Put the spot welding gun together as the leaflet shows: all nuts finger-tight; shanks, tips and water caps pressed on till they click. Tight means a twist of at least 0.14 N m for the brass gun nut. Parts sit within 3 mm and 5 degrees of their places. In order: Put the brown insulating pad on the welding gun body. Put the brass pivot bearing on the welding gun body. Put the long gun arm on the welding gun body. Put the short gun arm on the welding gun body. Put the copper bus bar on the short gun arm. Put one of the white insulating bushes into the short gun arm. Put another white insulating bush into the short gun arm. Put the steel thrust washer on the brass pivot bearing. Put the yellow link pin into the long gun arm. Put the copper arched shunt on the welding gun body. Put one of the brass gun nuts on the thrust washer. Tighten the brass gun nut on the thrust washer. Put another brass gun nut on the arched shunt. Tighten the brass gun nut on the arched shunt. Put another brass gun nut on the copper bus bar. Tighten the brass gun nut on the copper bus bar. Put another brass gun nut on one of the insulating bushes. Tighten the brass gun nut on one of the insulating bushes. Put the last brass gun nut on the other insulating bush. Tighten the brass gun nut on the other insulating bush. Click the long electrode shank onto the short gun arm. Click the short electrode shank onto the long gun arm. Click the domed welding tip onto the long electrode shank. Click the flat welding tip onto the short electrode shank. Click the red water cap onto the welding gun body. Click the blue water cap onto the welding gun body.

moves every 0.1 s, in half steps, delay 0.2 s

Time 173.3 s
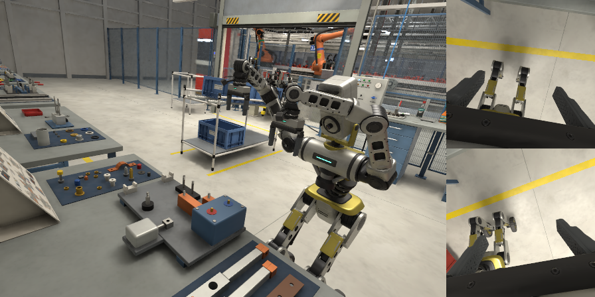C521 R521562549500600500438500579110e567541593 L564579472500600500438500578110e634538458

hold
R500496500 L500496500
R500488500e500488500 L500488500e500488500
R500476500e499474502 L500476500e500474500
R500464500e499464502 L500464500e500462500
R500456500e501458498 L500456500e500460500
R500448500e501456494 L500448500e498460503
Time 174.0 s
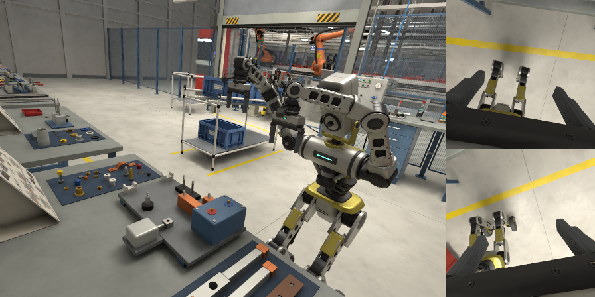C521 R521557549500600500438500579110e567536593 L564574472500600500438500578110e634533458

R500452500e500458496 L500452500e499460502
R500460500e500460500 L500460500e500460500
R500462500e500460500 L500462500e500460500
R500460500e500460500 L500460500e500460500
R500460500e500460500 L500458500e500460500
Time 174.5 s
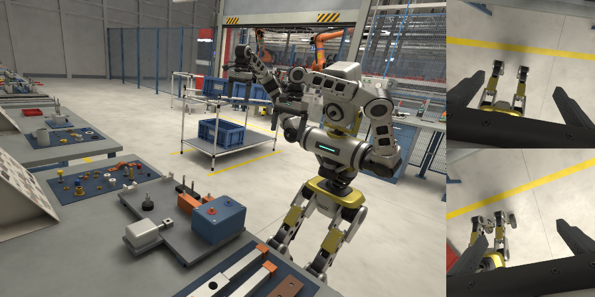C521 R521543549500600500438500579110e567524592 L564560472500600500438500578110e633522458

R500462500e499460502 L500462500e501460498
R500462500e499460502 L500464500e501460498
R500458500e500458500 L500460500e500460500
R500460500e500458500 L500458500e500460500
R500460500e500460500 L500460500e500460500
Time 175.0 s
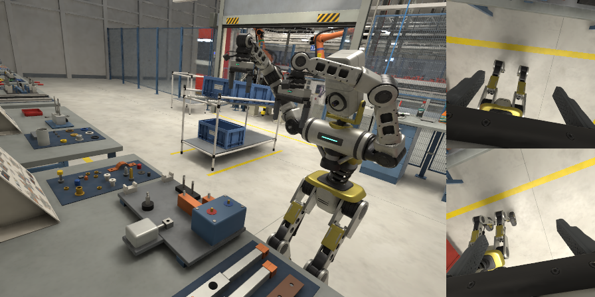C521 R521533549500600500438500579110e567513592 L564550472500600500438500578110e633510458

R500462500e500460500 L500462500e500460500
R500462500e500460500 L500460500e500460500
R500462500e500460500 L500462500e500460500
R500466500e500464504 L500468500e501460498
R500478500e498470508 L500478500e502466497
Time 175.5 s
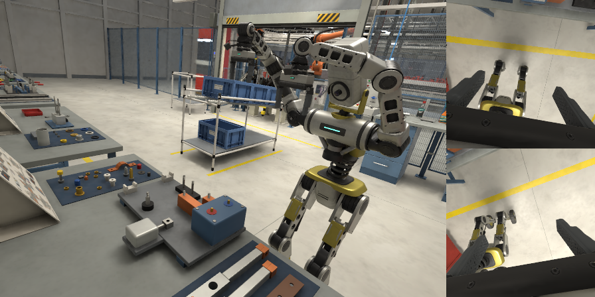C521 R521522549500600500438500579110e567502592 L564538472500600500438500578110e633499458

Le502482497
hold
hold
hold
hold
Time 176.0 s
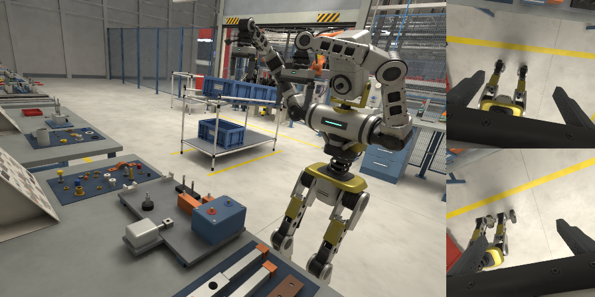C521 R521519549500600500438500579110e567498594 L564536472500600500438500578110e634495458

hold
B502500496
B505500490
B510500482
L498500499 B514500474
B518499466
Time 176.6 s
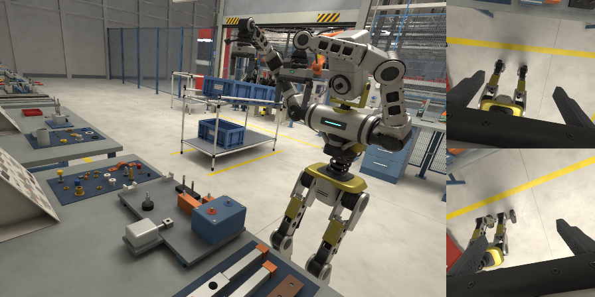C521 R520519552500600500441500580110e567498594 L561536473500600500440500580110e630495457

R499500502 B522499458
L499500502 B526499452
B529499446
R500500500 L497500501 B531498440
B534498435
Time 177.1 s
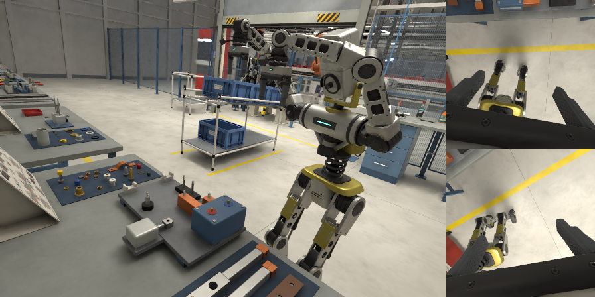C521 R515519566500600500455500589110e569498600 L542536481500600500455500589110e607495454

B536498431
B538497427
L500500500 B540497424
B542497422
R500500502 B542497420
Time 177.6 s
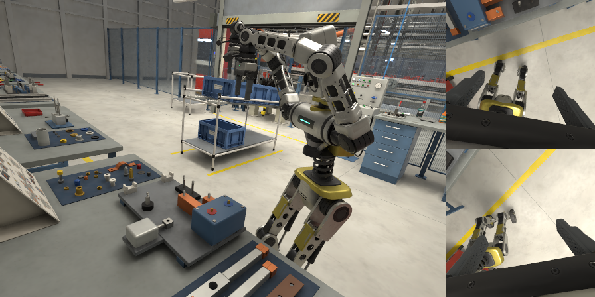C521 R513519590500600500481500598110e574498609 L516536502500600500481500598110e571495458

B542497419
B542497419
B542497420
B541497422
B540497425
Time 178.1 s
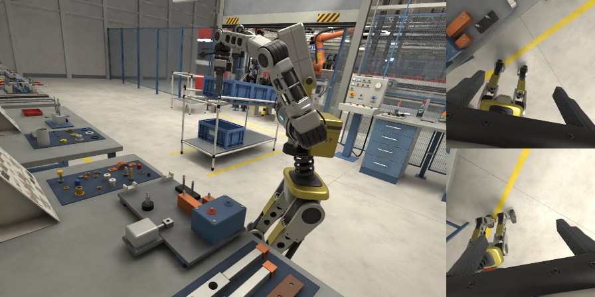C521 R519519620500600500515500599110e582498616 L492536536500600500515500599110e532495473

B538497428
B536498431
B534498436
B531498441
B528499447
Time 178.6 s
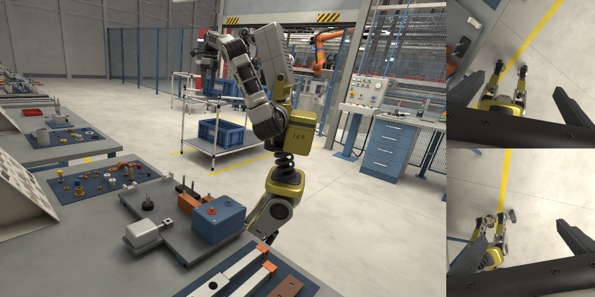C521 R530519639500600500539500592110e591498620 L483536564500600500539500592110e504495497

R500500500 B524499454
B521499460
B517499467
L499500498 B513500475
R499498498 B509500483
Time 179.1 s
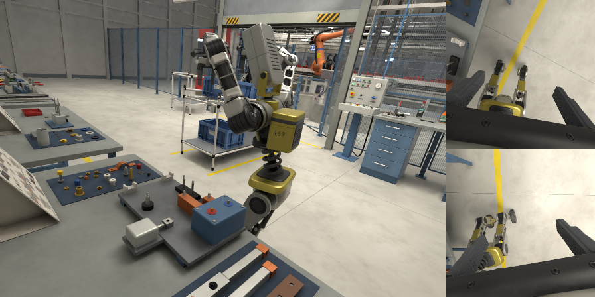C521 R539519651500600500554500584110e596498622 L481536585500600500554500584110e490495515

R497498497 B505500491
B502500498
B501500506
B503500513
L499500498 B505500520
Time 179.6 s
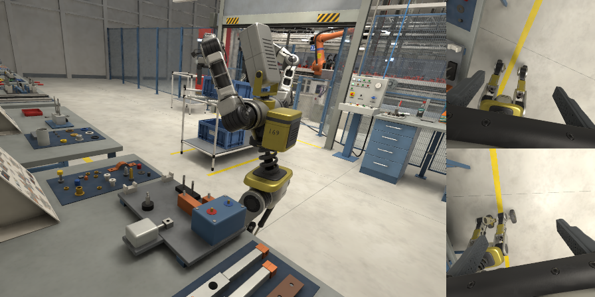C521 R540519653500600500556500583110e596498622 L480536588500600500556500583110e487495518

B507500527
B508501533
R499500498 L499500498 B510501539
B511500546
R497500499 B513500552
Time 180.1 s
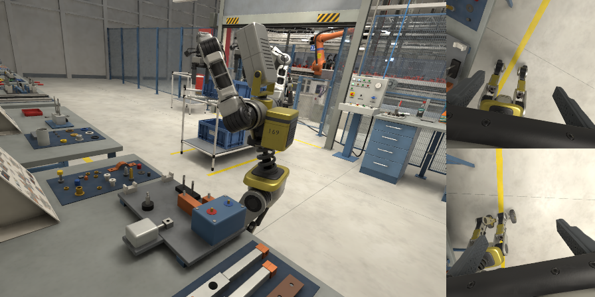C521 R523519652500600500547500588110e582498628 L470536581500600500546500589110e485495512

B514501557
B515501561
B516501566
B517501570
R498500501 B518501573
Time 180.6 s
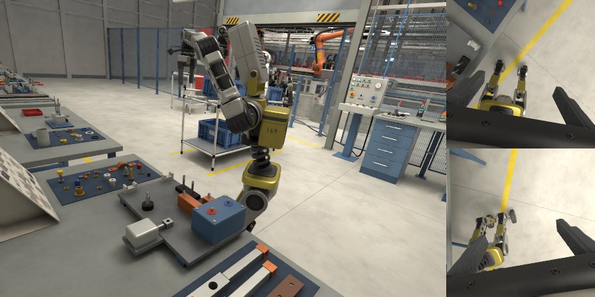C521 R488519644500600500525500597110e551498634 L452536563500600500525500597110e483495499

R497500499 L499500498 B519501576
B519502579
B519502580
B520502581
B520501582
